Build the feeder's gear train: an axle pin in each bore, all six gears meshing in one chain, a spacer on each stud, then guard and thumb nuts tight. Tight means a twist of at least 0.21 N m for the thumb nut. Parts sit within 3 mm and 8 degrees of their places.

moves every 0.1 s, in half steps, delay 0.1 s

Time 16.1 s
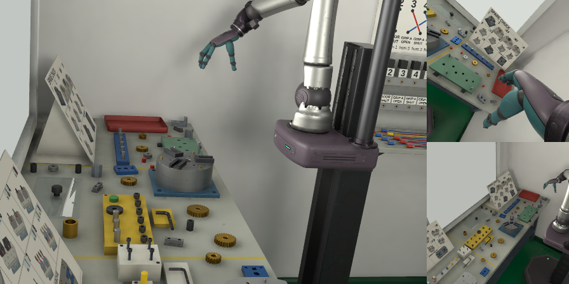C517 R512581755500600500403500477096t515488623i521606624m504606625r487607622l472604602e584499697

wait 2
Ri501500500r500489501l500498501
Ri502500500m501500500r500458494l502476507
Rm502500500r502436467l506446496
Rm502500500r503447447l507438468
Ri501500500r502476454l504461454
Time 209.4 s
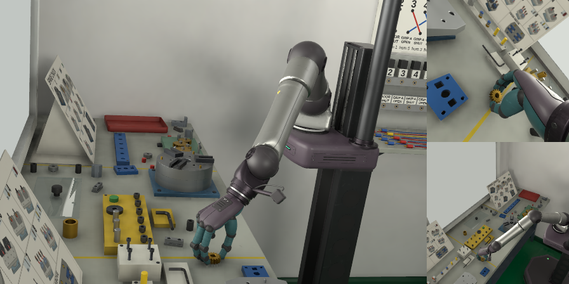C517 R514650534500600500416500446029t516527623i523570625m506571624r490540562l479539555e564547618

R502500504r500500497l500500498
Rt501512497i499492498m500493498l500500498
Rt501513497i499491498r500501497l500501498
Rl500501498
hold
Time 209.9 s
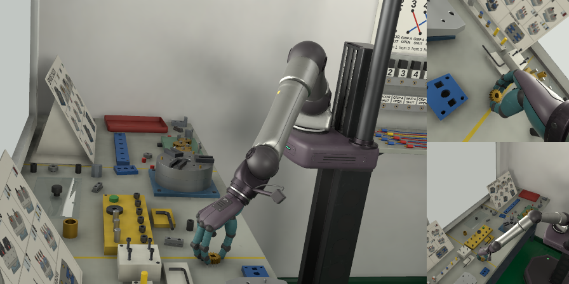C517 R514650534500600500416500446027t515527624i523569625m506569624r490540559l479540553e564547618

hold
R503498503r500501499l500501499
R503494503
R503490503
R503484503t501508498i499494499m500496499r499501499l500501500
R502478501
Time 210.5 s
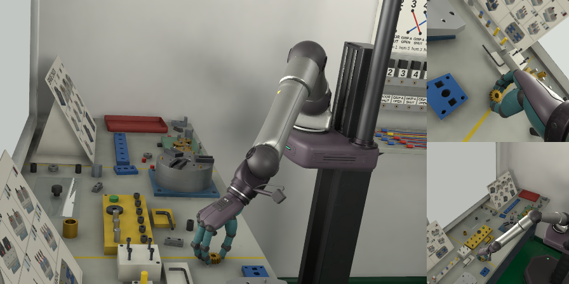C517 R514650534500600500416500446027t515527624i524569625m506569624r490542557l478541551e564546618

R500476503t501509498r500501499
R500476503e492492506
R500478503t501511498i499493499e492494506
R500482503t501513497i499492498m500495498e493496505
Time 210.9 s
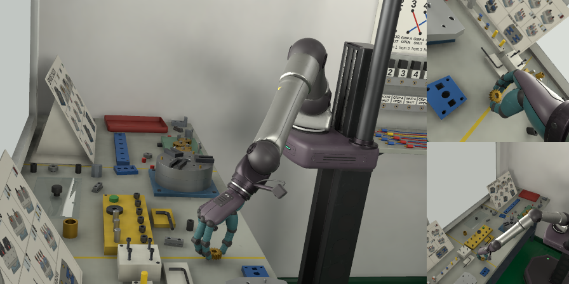C517 R514647534500600500416500446028t515526624i523569625m506569625r490543556l478542551e563544620

R500486503t502514496m500494498e497498503
R502490501e497500500
hold
hold
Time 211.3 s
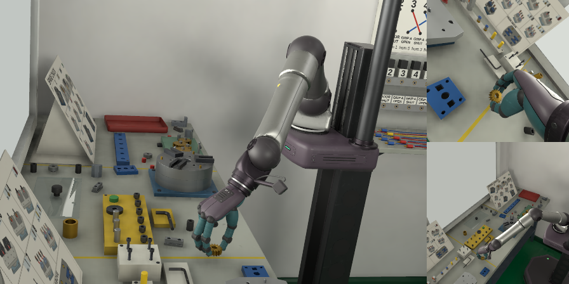C517 R514645534500600500416500446027t515527624i523569625m506569624r490543556l478542551e563544620

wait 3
R502496504
hold
hold
R502496504
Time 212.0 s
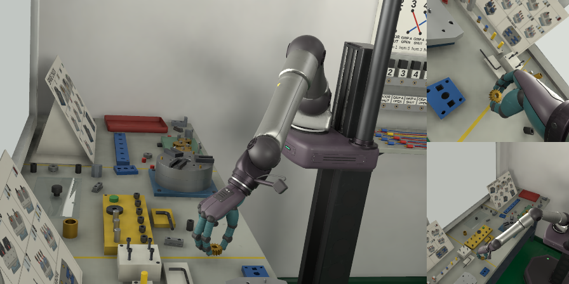C517 R514645534500600500416500446027t515527624i523569625m506569624r490543556l478542551e563543620

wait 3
R502490504
R501480506
R501466508
R501454511
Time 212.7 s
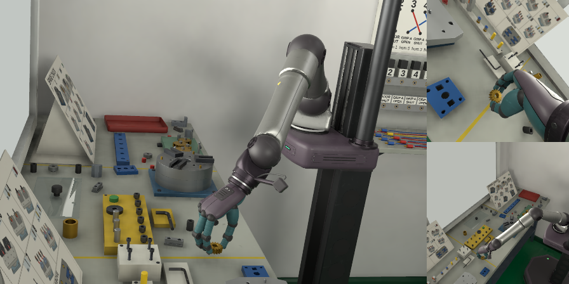C517 R514644534500600500416500446027t515527624i523569625m506569624r490543556l478542551e563543621

R500440516
R500432526500502500500
R496432549
R495438571500504500500
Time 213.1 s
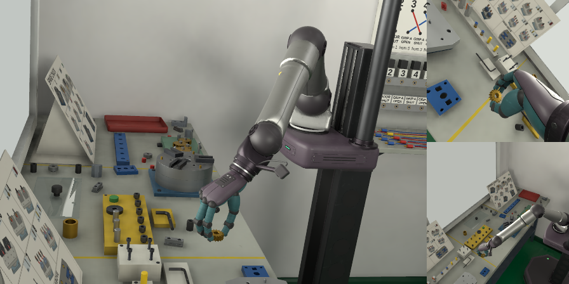C517 R514634537500600500416500446027t515527624i523569625m506569624r490543556l478542551e564535626

R494448591
R492456600500504500500
R493460606500504500500
R490464609
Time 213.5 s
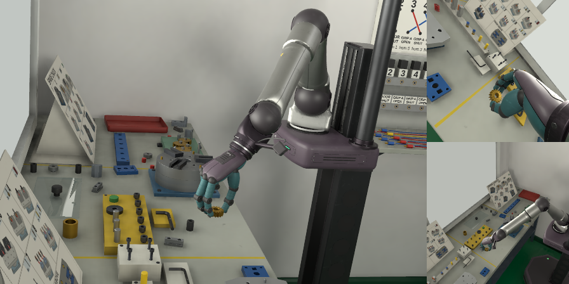C517 R512626551500600500415500448027t515527624i523569625m506569624r490543556l478542551e566523636

R489472608500506500500
R488480609501506498500
R485486609501506498500
R485490609501506498500
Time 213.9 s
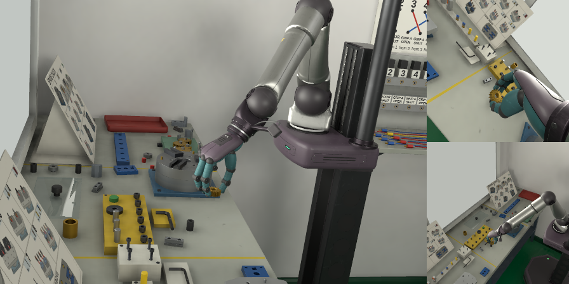C517 R510622568500600500413500450027t515527624i523569625m506569624r490543556l478542551e569515646

R484494611500506500500t501513497i499491498
R486496611502506501500
R486496611502506501500
R486496611500506500500
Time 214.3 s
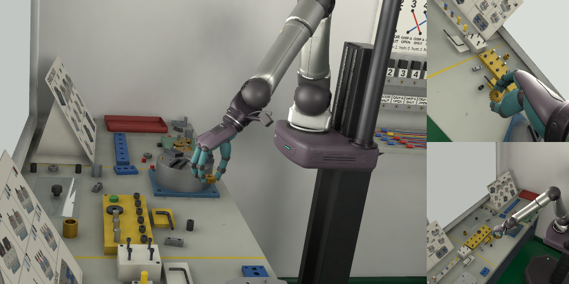C517 R508621583500600500412500453027t515526624i523568625m506568624r490543556l478542551e570511652

R485496612500508500500
R485496612
R486496611501506498500
R486496611501506498500
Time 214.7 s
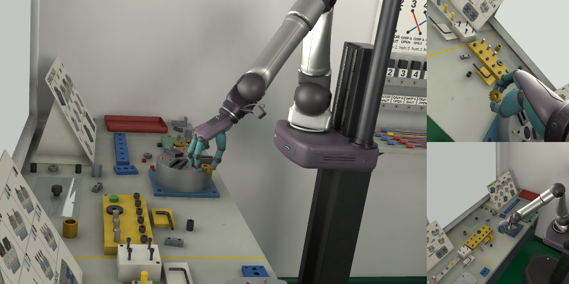C517 R505621603500600500410500456027t515526624i523568625m506568624r490543556l478542551e573505663

R485496609500506500500
R484496611500506500500
R484496611500506500500
R485496609500506500500
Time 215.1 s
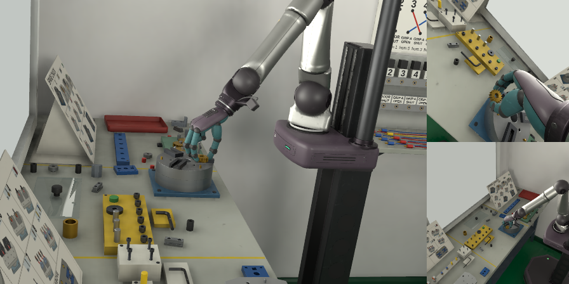C517 R503620618500600500409500459027t515526624i523568625m506568624r490543556l478542551e574503669

R485498609
R484498611502506501500
R483498608
R486498605500506500500
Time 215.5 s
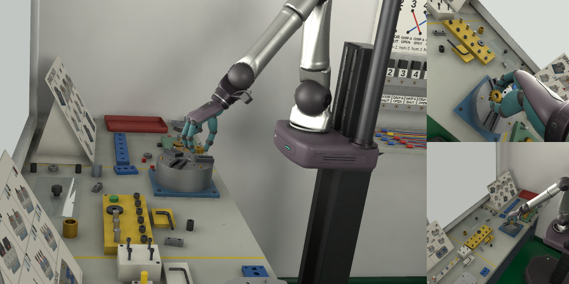C517 R500620636500600500408500462027t515526624i523568625m506568624r490543556l478542551e574501678

R488498594500504500500
R488498584500504500500
R489500576
R489500574500504500500
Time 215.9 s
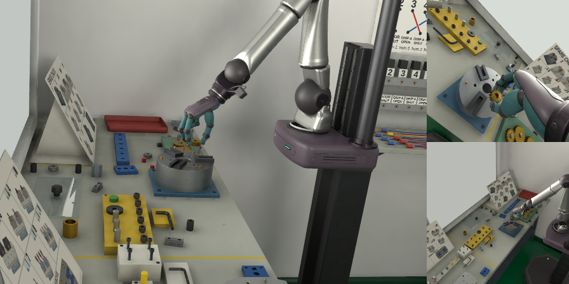C517 R498620651500600500407500464027t515526624i523568625m506568624r490543556l478542551e573500687

R490500572500504500500
R490500572500504500500
R490498575500504500500
R489498582500504500500
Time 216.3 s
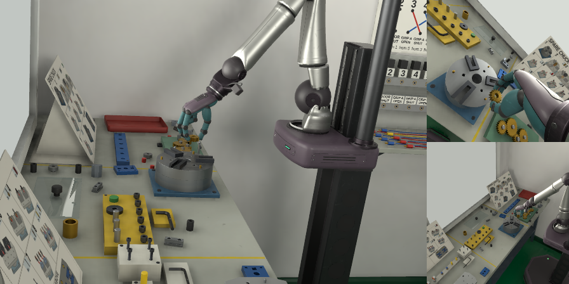C517 R496621662500600500406500466027t515526624i523568625m506568624r490543556l478542551e572500696

R489498589499506502500e504506568
R488502596499508502500e504510571
R486506602499508502500e503512572
R482508607500510500500e502518577
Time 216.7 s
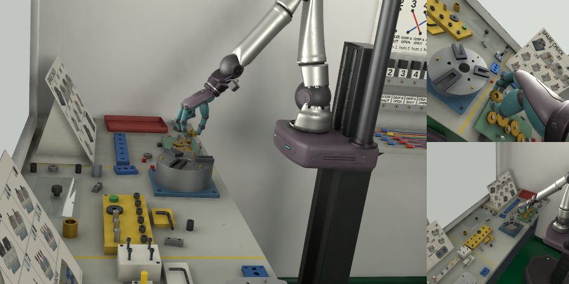C517 R494621676500600500405500468027t515526624i523568625m506568624r490543556l478542551e572501707

R482510610500510500500e502520577
R482510610500510500500e506524575
R483512608500510500500e507524573
R482512607500510500500e507528570
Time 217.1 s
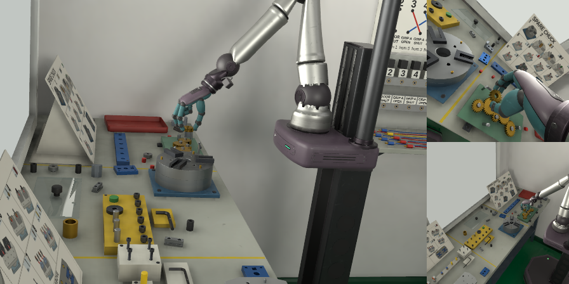C517 R491622693500600500404500473027t515526624i523568625m506568624r490543556l478542551e573505720

R482512607502510501500e508528569
R482510607502510501500
R483510608502510501500
R483514608500510500500
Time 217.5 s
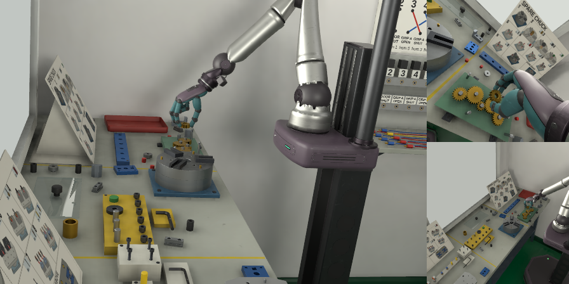C517 R488624710500600500402500479027t515526624i523568625m506568624r490543556l478542551e574509731

R484518604500510500500
R488528594
R493538577m501495499
R497544557
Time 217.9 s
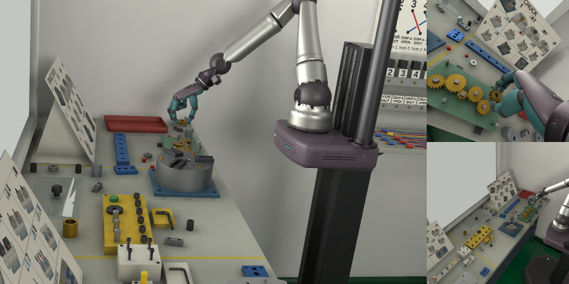C517 R485627727500600500401500484027t515526624i523568625m506568624r490543556l478542551e576515742

R499546538
R499540520
R502532507
R502518501
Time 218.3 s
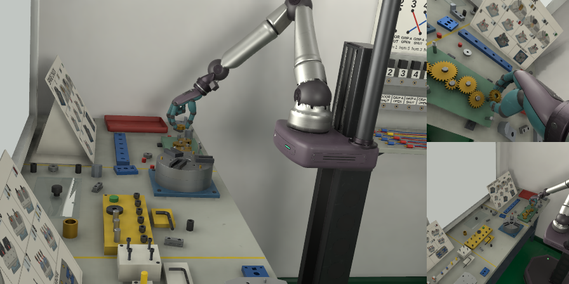C517 R484635735500600499401500484027t515526624i523568625m507568625r490543556l478542551e574521749

R501508498
hold
hold
hold
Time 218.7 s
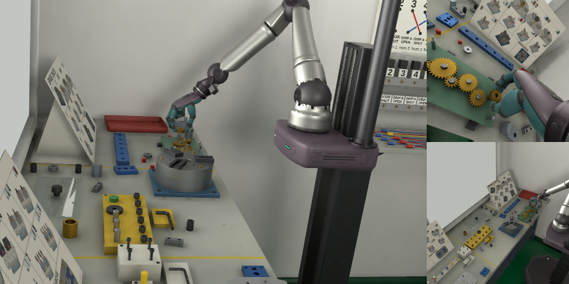C517 R484637735500600500401500484027t515526624i523568625m507568625r490543556l478542551e572522750

hold
hold
R501498498t503514497
R501500496
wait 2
R501498498
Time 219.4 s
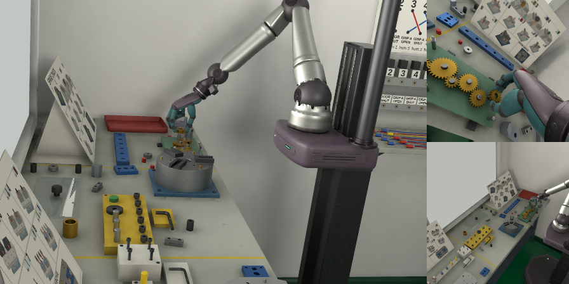C517 R484637735500600500401500484027t516526624i523568625m507568625r490543556l478542551e572522749

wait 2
R500500500
R500504500
R499508502
R499510502
R499510502
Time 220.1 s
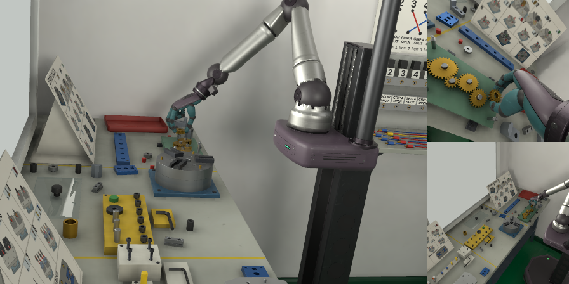C517 R484638735500600500401500484027t516526624i523568625m507568625r490543556l478542551e571522750

R500510500
R501510498
R501508498
R501506498
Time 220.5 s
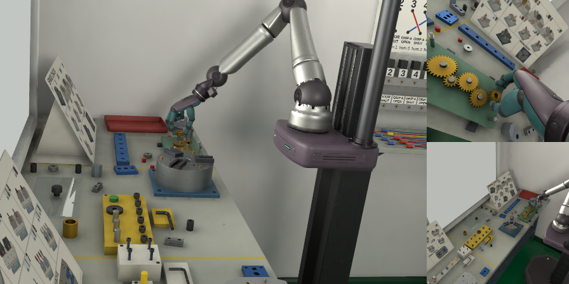C517 R484640735500600500401500484027t516526624i523568625m507568625r490543556l478542551e570523750

Rt501513497
hold
hold
R503502500
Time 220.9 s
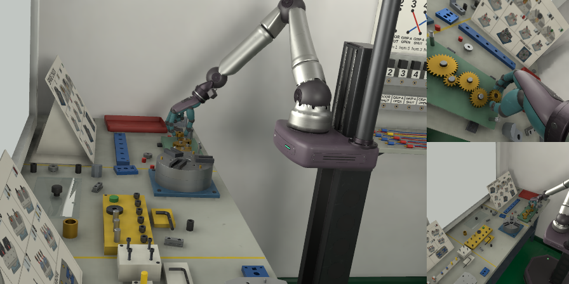C517 R484641735500600500401500484027t516526624i523568625m507568625r490543556l478542551e569524750

R503504500
R501508498
R501508498
R501508498
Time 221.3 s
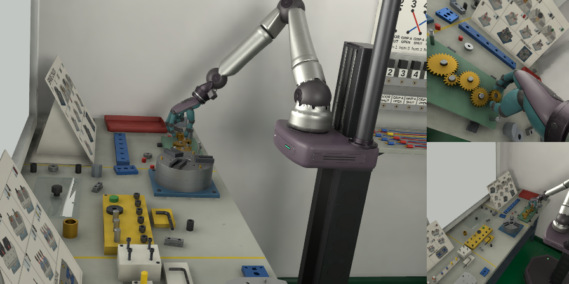C517 R484642735500600500401500484027t516526624i523568625m507568625r490543556l478542551e568524751

R501508498
hold
hold
hold
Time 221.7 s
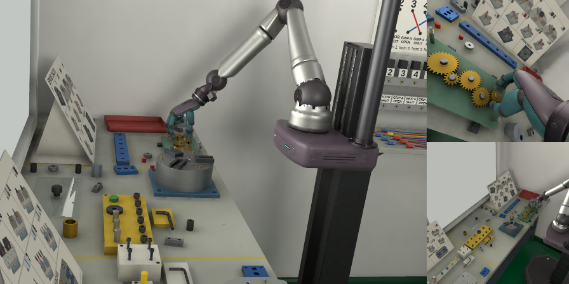C517 R484643735500600500401500484027t516526624i523568625m507568625r490543556l478542551e567525751

hold
R503502500
R502504501
R500506500
R500506500
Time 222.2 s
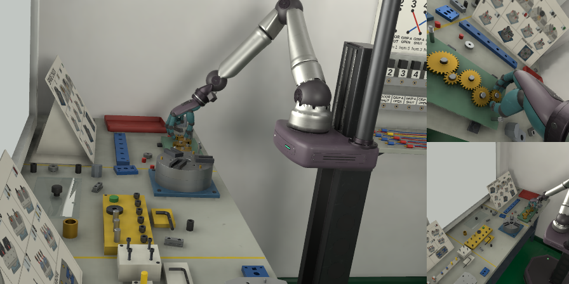C517 R484644735500600500401500484027t516526624i523568625m507568625r490543556l478542551e567525751

R501506498
hold
R501502498
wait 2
Rt500507498i500496499m500498499
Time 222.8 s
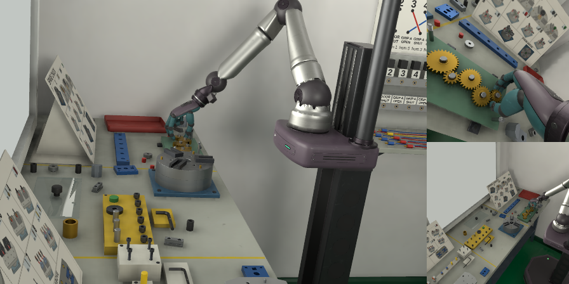C517 R484645735500600500401500484027t516526624i523568625m507568625r490543556l478542551e566525751

Rt499500500i500500501m500499500
Rt500498500i500502500m500502500
Rt500496500i500504500m500504500
Rt500495500i500506500m500506500r500499502l500499501
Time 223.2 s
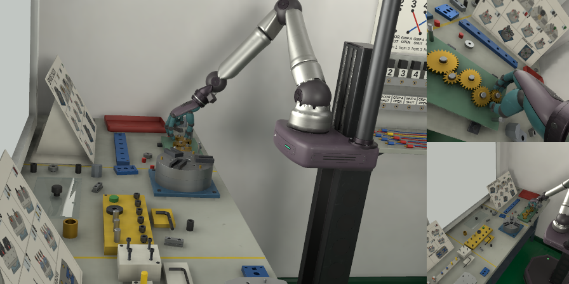C517 R484645735500600500401500484031t515524624i524570625m507570625r490543556l478542551e566525751

Rt500494500i500506500m500506500r500497503l501498505
Rt500494500i500506500m499502500r500498506l500499503
Rt500495500r500499504l501498506
Rr500500503
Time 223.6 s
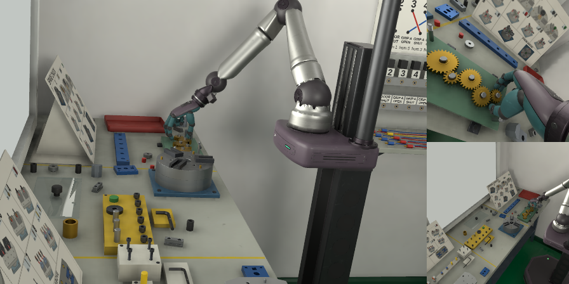C517 R484645735500600500401500484040t515519624i524575625m507575625r490540560l478540555e566525751

Rr500500502
R503496500t500500501r500500504l500500502
R503490500t500506500i500498500m500498500r500500503l500500501
R501480498t500510499i500495499m500496499r500501499l500501498
R503470497t500512498i499494499m500495499r500500497
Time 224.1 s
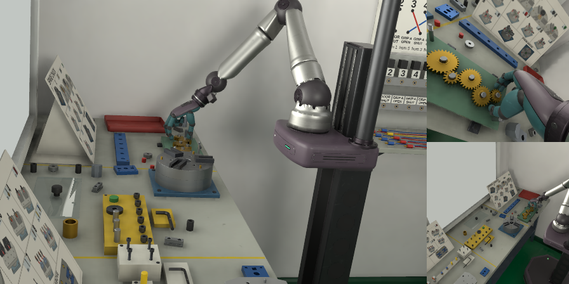C517 R484645735500600500401500484041t515519624i524576625m506574625r490540565l479539559e567525751

R503460497t500497500i500500501m500502500r500500501l500500501
R503446500i500502501m500504501r500500502l500500502
R501448498r500500502
R503462500r500500501l500500501
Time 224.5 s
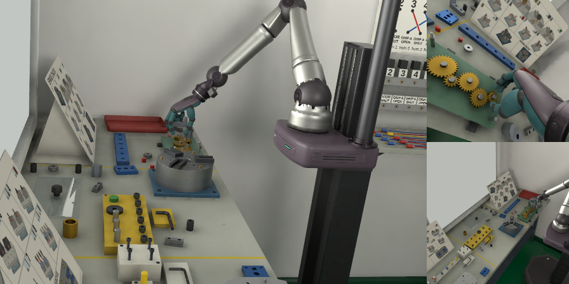C517 R484638735500600500401500484037t515521624i523574626m506574625r490540565l479539559e572522749

R501482498
hold
hold
hold
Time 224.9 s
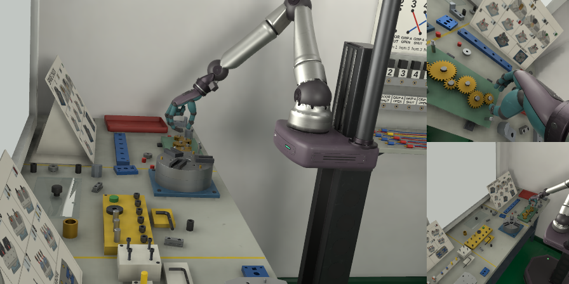C517 R484634735500600500401500484040t515520624i523574626m506575625r490540566l478539560e573521749

R497490495501496498500t500501500i500499500
R489480488500492500500t500505500i500497500m500498500l500500499
R478474474500486500500t500502500i500498500m500497500l501500500
R469474459500482500500t500504500i500497500
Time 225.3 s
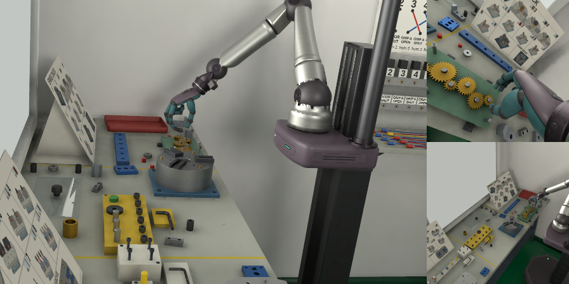C517 R483633734500600500402500482036t515522624i523572626m506574625r490540566l478539559e574521749

R459480437500480500500t500499500i500499500m501500500
R451486421500478500500m501500500
R444492407500478500500t500499500m500499500
R439494401500478500500m499500500
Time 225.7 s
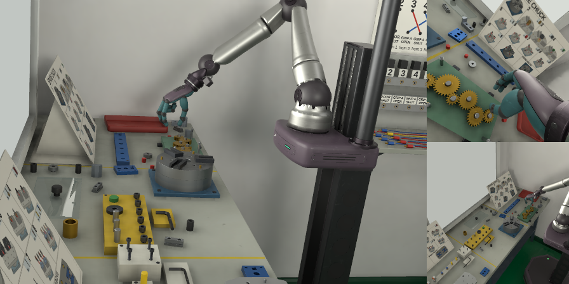C517 R476630724500600500404500471034t515522624i523571626m507572625r490540566l479539559e569522749

R439496398500478500500t500505499i500497499m499498499r500500499l500500499
R439496398500476500500t500499500i500499500m500501500r500500501l499500500
R440496396499476502500t500503500i500498500m500498500r499500500
R440496396499476502500t500498501i500501501m500501501r500500501l500500501
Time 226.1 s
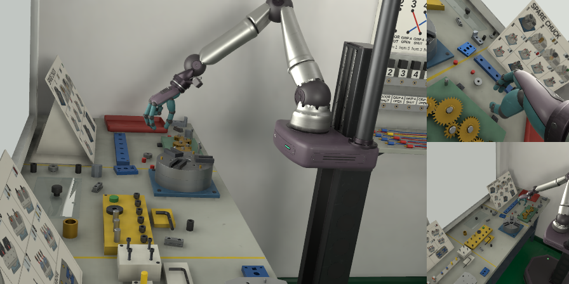C517 R465629708501600500409501459031t515524624i523569625m506571625r490540566l479539559e557523745

R440496396499476502500t500503500i500499500m500499500r500500499l501500500
R440496396502476501500t500500501i500501500m500499500r500500501
R440496396502476501500r499500500e425536472
R440496396500476500500t499500500i501500500m501500500r500500501e425540472
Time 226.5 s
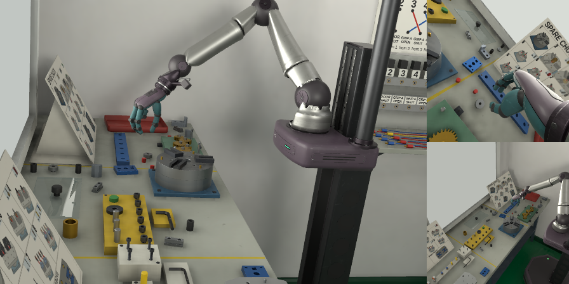C517 R455629692500600500415500447030t515525625i523569625m506570625r490540566l479539559e545527741

R440496396499476502500m500499500e426546470
R440496396499476502500i500499500e426546464
R440496396499476502500e425550459
R439496398500478500500e426554454
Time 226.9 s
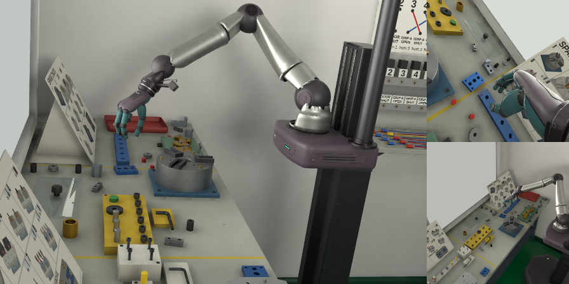C517 R445629675500600500423500436029t514525624i524569626m506569625r490540566l479539559e533534736

R434498401500480500500t501500500e426558449
R429500407500482500500
R420506418499486502500
R412512427
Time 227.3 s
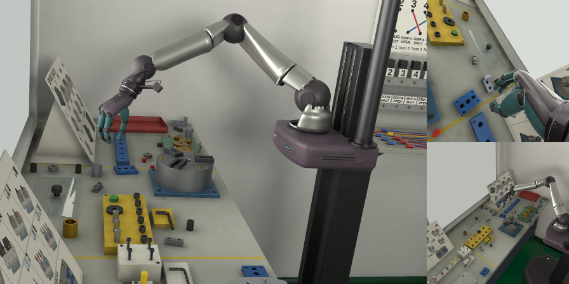C517 R432629658501600500432501427029t515525624i524569626m506569625r490540567l479539559e518546725

R407516436500496503500
R411520442
R427530453502498501500
R447540467
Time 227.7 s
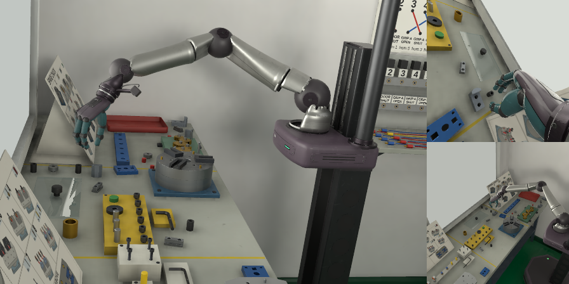C517 R419631649500600500433500425029t515525624i524569626m506569625r490540567l479539559e510555716

R470544483
R487540494
R497526497499500502500
hold
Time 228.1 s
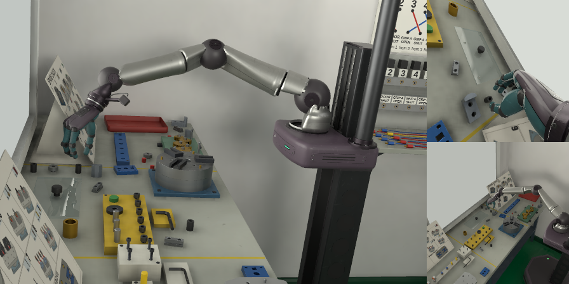C517 R413638646500600501434501425029t515525624i524569626m506569625r490540567l479539559e505564709

hold
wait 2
R502502501m500499500
R503508503t500501500i500499500m501500500
R502514504t500505499i500497499m500498499r500500499
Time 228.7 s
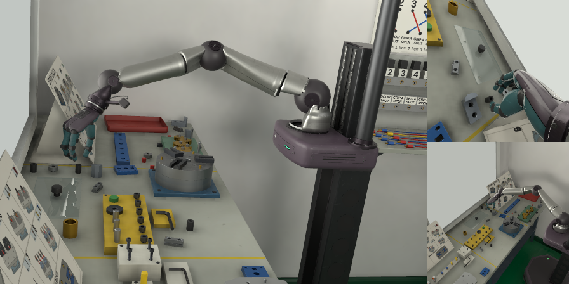C517 R413640645500600500434500425029t515525624i524569626m506569625r490540567l479539559e505565709

R502520504t499500500i500499500m500501500
R502522504t500504500i500498500m500498500
R503524503t500507499i500497500m500497500r500500497l500500498
R502524501t501508498i499496499m500496499l500500497
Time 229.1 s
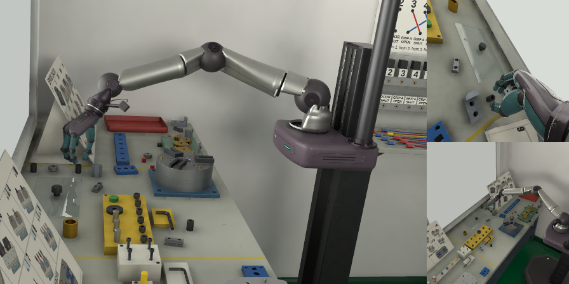C517 R413642646500600500434500425026t515527624i524567625m506569625r490540566l479539559e504566709

R502524501t500497500i500501500m500500501r500500501l500500501
R502520501l500500502
R502516501m500502501r500500502l500500502
R503510500
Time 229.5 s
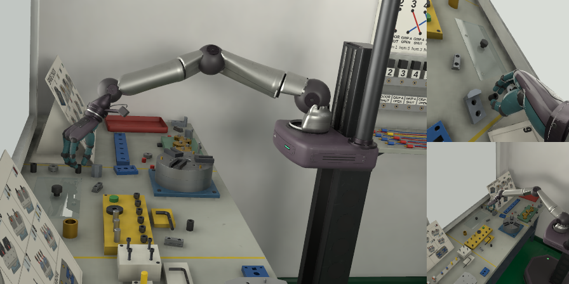C517 R413646646500600500434500425022t515529624i523566625m506567625r490540565l479539559e504569709

hold
hold
Rt500501500
Rt500504499i500498499m500497499
Rt500503500i500497500m500497500
